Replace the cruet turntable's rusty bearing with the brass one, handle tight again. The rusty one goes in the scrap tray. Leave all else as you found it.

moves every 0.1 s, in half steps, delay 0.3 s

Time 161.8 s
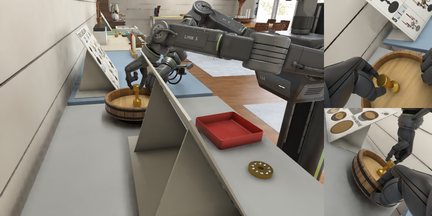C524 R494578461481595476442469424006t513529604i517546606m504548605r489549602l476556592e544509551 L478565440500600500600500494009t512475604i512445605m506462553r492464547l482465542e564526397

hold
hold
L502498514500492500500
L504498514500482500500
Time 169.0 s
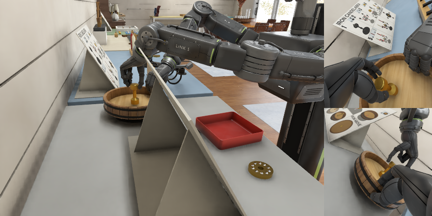C524 R494578462481595475442469425006t512529604i517547606m504548605r490549602l477554592e544509551 L475564444500600501579500439033t513484604i520438606m505438605r492466555l482467550e561533403

Lt500496500i500506500m500504500
Ri500486495r500498499 Lt500501500i500501499m500505500
Lt501488497i499508498m500505498
Lt504466486i498519493m500515493r500500498l500500498
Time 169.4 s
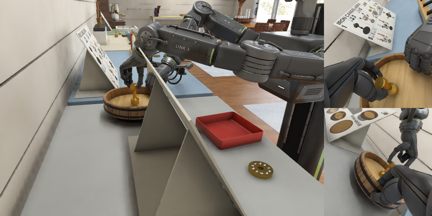C524 R494578462481595475442469425006t513529604i517547606m504548605r490548602l477554592e544509551 L475564444500600501579500439025t513481605i520443606m505443605r492466555l482467550e561533403

Lt507452470i496527488m499523487
Lt507453471m499522488r500500497l501500498
Lt507453470i494527487m498524487l501500498
Lt508450464i493529485m498527484r500500498
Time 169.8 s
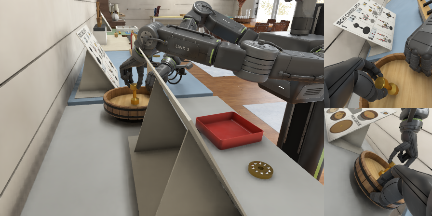C524 R494578462481595475442469425006t514529605i519547606m504548605r490548601l477554592e544509551 L475565444500600500579500439021t513479604i522445605m506444605r492466554l482467549e561533403

Lt508449462i493530484r500500498l500500498
Lm498528483r500500498l500500498
L504498498r500500498
hold
Rt498517494i497485494 L506498496r500499498l500499498
L508498494
L510500494
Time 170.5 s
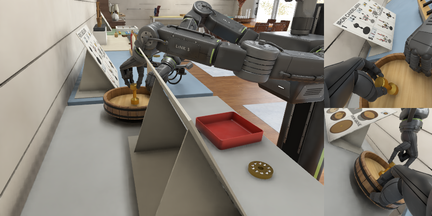C524 R494578462481595475442469425006t514529605i519547607m504548605r490548601l477554592e544509551 L475564444500600501579501439020t513478604i521445605m505444605r492466550l482467545e561533403

L512500492
L512500490t509450463i494531484r500499499l500499499
Ri500487494 L514500490
L514500488
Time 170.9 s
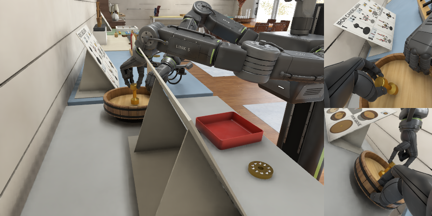C524 R494578462481595475442469425006t512529604i516547606m504548605r490548601l477554592e544509551 L476564444499600501579501439020t513477604i521445606m505443605r492465548l482466543e562533401

L516500488t509452464i494533482m499530482r500499499
L516500486
L516500488i494533483m499530483
L516500488
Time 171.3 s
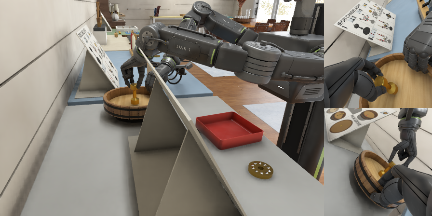C524 R494579462481595475442469425006t512529604i516547606m504548606r490548601l477554592e544509551 L476564444499600501579502439020t513475603i521443606m504441605r492464547l482465543e562533400

hold
Rt501516494i501488495l501499500 L514500492
hold
hold
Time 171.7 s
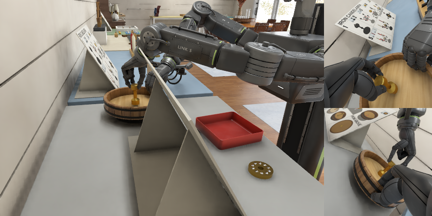C524 R494579462481595475442469425006t511529604i516547606m504548606r490549602l477555592e544509551 L477564442499600501579502439020t514474603i522442606m504441606r492464547l482465542e563533398

hold
L510500496
Rt501516494l499499500 L508500498
L504500500
L500500502
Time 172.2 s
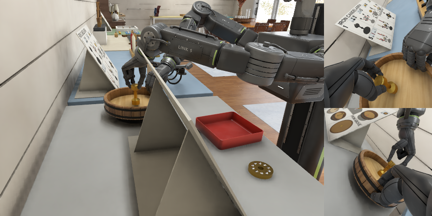C524 R494579462481595475442469425006t512529604i517547606m504548606r490549602l478555592e544509551 L477564442499600501579502439020t514474603i522442606m504441606r492464547l482465542e563533398

L498500502
L498500504
hold
hold
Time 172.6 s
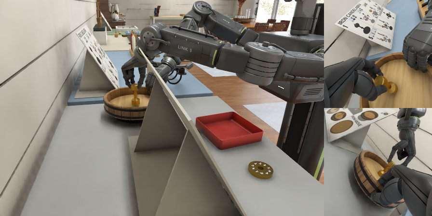C524 R495578461481595475442469425006t512530604i517548606m504548606r490549602l477555592e544509551 L477564442499600501579501439020t514475603i522443606m505442605r492464547l482465542e562533400

L500500502
hold
hold
Lt507451463i494531484m499527484
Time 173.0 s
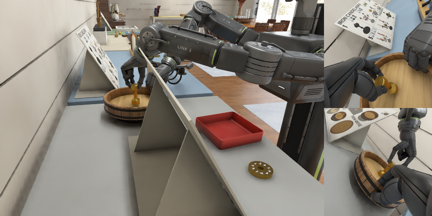C524 R495578461481595475442469425006t512530604i517548606m504548606r490549602l477555592e544509550 L476565443499600501579501439020t514477604i521444606m505443605r492464547l482465542e562533401

Rt502515495l499498500 L502498502500498500500
L502498500500490500500
L502498500500484500500e502490494
L502498500500480500500
Rm500498499l500497499 L502498500500480500500
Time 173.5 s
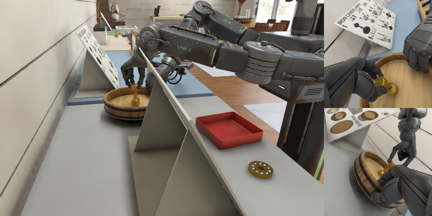C524 R495578461481595475442469425006t512529604i517548606m504548606r490549602l477554592e544509550 L476565443499600501579501439020t514477604i521444606m504444605r492464547l482465542e562533401

L500498500500478500500i494529485
L500498498500482500500
hold
L500498498
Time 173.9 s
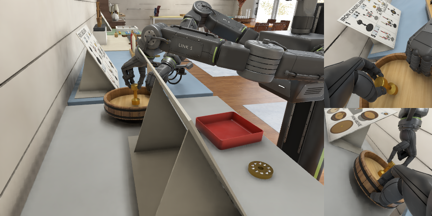C524 R494578462481595475442469425006t513529604i517547606m504548606r490549602l477554592e544509551 L476565443499600501586501449020t511477603i522445605m505443605r492464547l482465542e563531399

Lt511450462i493528486
hold
hold
L502498500498494500500
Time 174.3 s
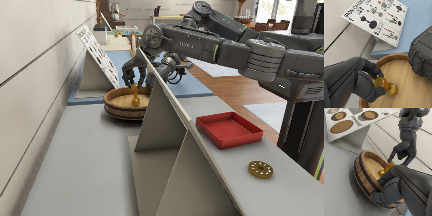C524 R494578462481595475442469424006t513529604i517547606m504548606r490549602l477554592e544509551 L476565443499600501588501453020t510477603i522446605m505443605r492464547l482465542e563531399

L502498500498488500500
L504498502500484500500t513450461m499528484
L504498502500482500500
hold
L504498500
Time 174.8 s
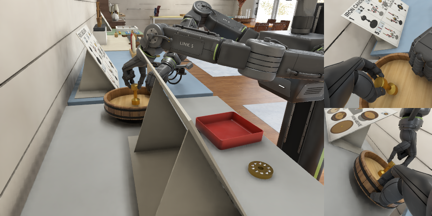C524 R494578462481595475442469424006t513529604i517547606m504548606r490548601l477554592e544509551 L476565443499600501590501456020t509477603i522447605m505443605r492464547l482465542e563530398

hold
L504498500
hold
hold
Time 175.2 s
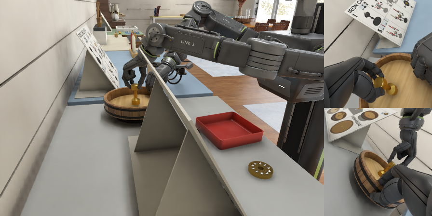C524 R494578462481595475442469424006t513529604i517547606m504548605r490548601l477553592e544509551 L477565443499600501593501462019t507477603i522447605m504443605r492464547l482465542e563530398

L504498500500494500500t516450461
L504498502500488500500
L504498502500484500500
Rt500515495i500488496l500498500 L504500502500482500500t517450460i493528485m500529483
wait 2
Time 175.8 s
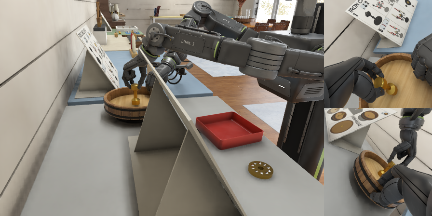C524 R494578462481595475442469424006t513529604i517547606m504548605r490548601l477553592e544509551 L477565443499600501594501465019t507477603i522447605m504443605r492464547l482465542e563529398

hold
Lt520450459
hold
hold
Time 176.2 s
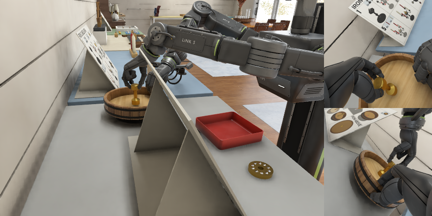C524 R494578462481595475442469425006t513529604i517547606m504548605r490548601l477553592e544509551 L477565444499600501596502471019t505477603i522448605m504443605r492464547l482465542e564529398

L502498500500492498500
L502498500498486498500
L502498502498482498500e498488514
L502498502498482500500
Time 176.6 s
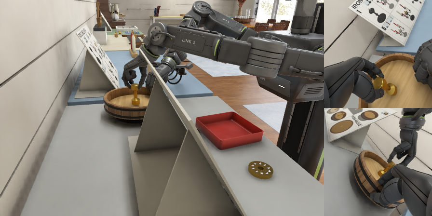C524 R494578462481595475442469425006t513529605i517547606m504548605r490548601l477553592e544509551 L477565444499600501596501472019t506477603i522447605m504443605r492464547l482465542e564529398

L502498502500486500500
hold
hold
hold
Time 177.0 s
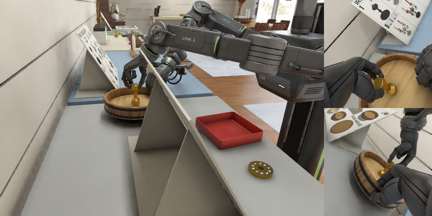C524 R494578461481595475442469425006t513529605i517547606m504548605r490548601l477553592e544509551 L476565444499600501598501480019t507477603i522447605m504443605r492464547l482465542e563527399

hold
L504498500500492500500
L504498500500488500500t518449459i494529484
L504498500500484500500
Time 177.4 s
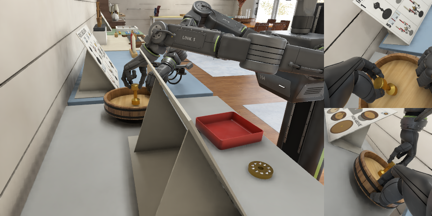C524 R494578461481595475442469425006t513529605i517547606m504548605r490548601l477553592e544509551 L476565444499600501598501481019t508477603i522447605m504443605r492464547l482465542e563527399

L504498500500482500500
hold
hold
Lt509450461i496533483m501525485
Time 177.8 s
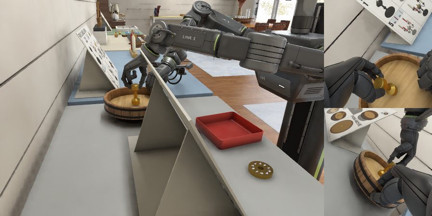C524 R494578462481595475442469425006t513529605i517547606m504548605r490548601l477553592e544509551 L476565443499600501599501488020t511478603i521446605m503444605r492464547l482465542e564526399

hold
L506498510500500498500t502451463
Lt496454465i498534482m501521486
Rt500517494i500492497m500496498r500499500l498498500 Lt491490496i497528484m500520487
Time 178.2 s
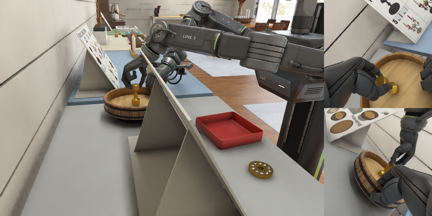C524 R494578461481595476442469424006t513529605i517547606m504548605r490548601l477553592e544509551 L476565442498600500600502492015t529474602i518443606m503449604r492464547l482465542e564526399

Lt492500506i498518490m499517490
Ri500494498m500497498l498496499 Lt492498503i498516492
Lt493493496i497517491m499518489
Rt502518494r500497499l499495499 Lt493490493i497518489m498519488
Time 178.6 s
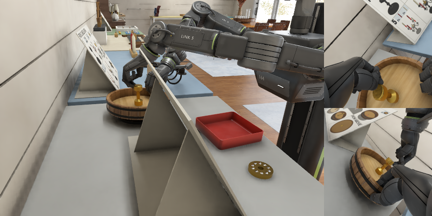C524 R494579462481595475442469424006t511527605i518545605m504547605r490549602l477555592e544509551 L475565444499600500600501492000t527439585i517462599m505458600r492464547l482465542e563526400

Li496519488
Lt493490493m499519487
Rt503518494i499495498m500498499 Li496519488
Rl498495499 Lt493489492m498518486
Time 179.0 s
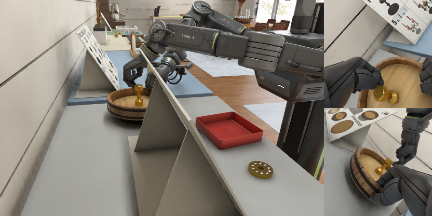C524 R494579462482595475443469424006t511527605i518544606m504547604r490549602l477555592e544509551 L476565444499600500600501492000t527439586i517463601m505459601r492464547l482465542e563526400

Rt502509497i500498499m500499499r500498499l499498500 L508498502t493489491m499519486
R504498500500500500500t499500500i501500500m500499500r500499500l501500500 L506498500i495520487
Rt500499500i500501500m500501500r500501500l500501500 Lm498519486
Rt500499500i500502500m500502500r500502500l499502500
Rt500498500i500502500m500503500r500503500l500503500 L508496500t493488490i495521486
Rt500498500i500503500m500503500r500503500l500503500
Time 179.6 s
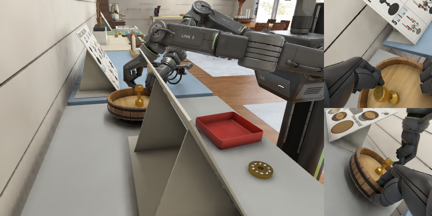C524 R494579462482595475443469424008t511525605i518545606m504547605r490549602l478556592e544509551 L475565444499600501600501492000t528439587i517463602m504461601r492464547l482465542e563526401

Rt501493500i500511500m500509501r500508500l500505499 L510496500
Rt501489500i500516500m500514501r500512500l499510499
Rt501488499i500518499m500516500r500512500l499512500 Lt494490492i496518489m499514491
Rt501493500i500511500m500510500r500509500l499507500 Lt493491494i498513493m499514489
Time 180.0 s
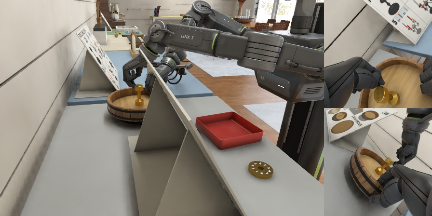C524 R494579462482595475443469424017t511522605i518550606m504552605r490554602l478561592e544509551 L475565444499600501600501492000t528439588i517463602m505462601r492464547l482465542e563526401

Rt501497500l500501500 Lt490508509i500496503m499514483r500500501
Lt489540519i500472506m500509472r499500503l500500501
Lt487562516i498462502m500505465r500503504l501501504
Lt488562510i496460498m500503469r500502506l501503504
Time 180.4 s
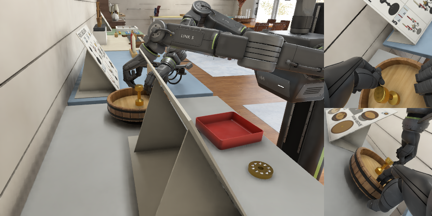C524 R494579462482595475443469424043t512511605i518567605m504567605r489566602l477571592e544509551 L475565444499600501600501492000t528440588i517461603m504462602r492464547l482465542e563526401

Lt491541499i496478496m501499482r500501505l500501504
Lt493522495i497486496
Lt497508498m501499497r500500502l500500501
Lm500499498l500500501
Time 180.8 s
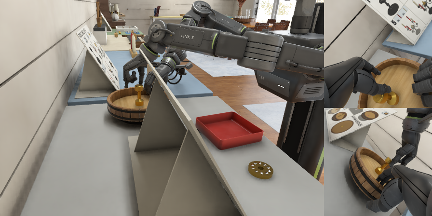C524 R495578462481595475443469424044t513511605i518567606m504567605r489568602l477570592e544509551 L476564444499600500600501492049t516503606i514418606m505465566r492466553l483467547e563526400

Lt500498501i500502501l500500502
R504492500 L504492500504498502500t500492501i500508501l500500502
R504486500 L504488498508496504500t500491501i500510501
R502480500 L504484496512494504500t500496501i500506500
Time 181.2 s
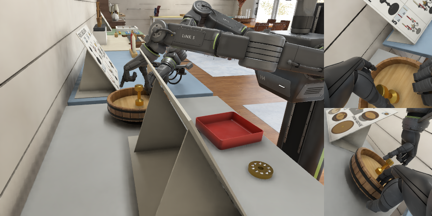C524 R495579462482595475443469424044t513511605i518567606m504567605r489568602l477570592e544509551 L476565444499600501600501492060t513510603i513412604m505463563r492466555l482467549e563526400

R502476500 L504482496514492504500
R502474500 L506480496516490504500t500501500
R502474500e508484496 L508478498518490506500
R502474500 L508476496520488506500t500499499
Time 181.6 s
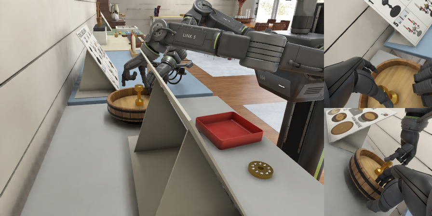C524 R495577462482595475443469424044t513511605i518567606m504567605r489568602l477570592e545506550 L476563444498600505600503494048t513503605i513422605m505463563r492466555l482467550e564526398

R504472502 L508478496522488506500t500497499
R504472502e508486500 L508480494524486506500t500494501i500507501m500500499
R504474504500502500500 L510482494524486506500t500498500i499500500
R504478504 L510484494526486506500i500498500
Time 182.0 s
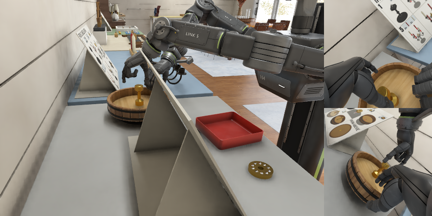C524 R495573462482595475443469424044t513511605i518567606m504567605r489568602l477570592e547503550 L476559444494599515600506501047t513503605i513422605m505463563r492466555l482467550e565526395

R506480506 L510484492526484506500
R510482506500502502500 L508486490528484508500m500500501
R512484508 L510488490528484508500
R516486512498502502500e504510526 L510490490528484508500
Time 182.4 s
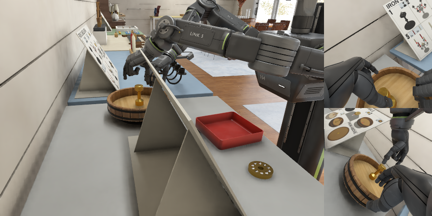C524 R495568463482595475442469425044t513511605i518567606m504567605r489568602l477570592e549501551 L477556443489595529599508511044t513500604i513422605m505463562r492466555l482467550e568526389

R518486514 L510492490528484508500
R520490516498500502500 L510494492528484508500e518510470
R520492518498500502500 L510496490528484508500
R520494516498500502500 L512496492528484508500
